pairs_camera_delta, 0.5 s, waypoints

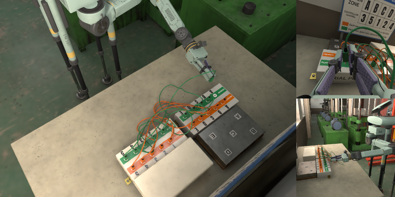R 285 -109 1076, 45 82 -35, -85 27 -45, 13. Base. Camera 1009, 1 -52 -86

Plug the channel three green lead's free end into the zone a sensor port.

position x=+22 y=+48 z=+7 rotation rx=+11.1 ry=+3.6 rz=-10.6 grip=-13
